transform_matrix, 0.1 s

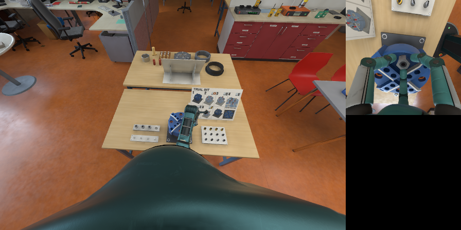R 502 -178 198, 0 0 -100, -84 54 0, 38, tips 0 -27 152, 23 14 152, -24 14 153. Camera 98 -7 962, 52 -5 -85, -9 -100 0
matrix: -0.540 -0.842 -0.004 0.502 -0.842 0.540 0.003 -0.178 0.000 0.005 -1.000 0.198; gripper: 0.038; thumb: 0.000 -0.027 0.152; index: 0.023 0.014 0.152; middle: -0.024 0.014 0.153

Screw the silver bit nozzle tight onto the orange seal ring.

matrix: -0.540 -0.841 -0.004 0.502 -0.841 0.540 0.003 -0.178 0.000 0.004 -1.000 0.198; gripper: 0.028; thumb: 0.000 -0.022 0.152; index: 0.020 0.012 0.152; middle: -0.020 0.011 0.152
